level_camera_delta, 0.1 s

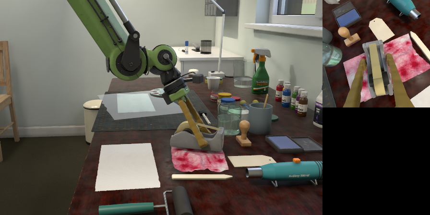R 124 344 911, 49 86 -14, -27 -1 -96, 63. Camera 386, 0 27 96, 100 0 0

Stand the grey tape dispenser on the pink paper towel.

R500509501500500501476
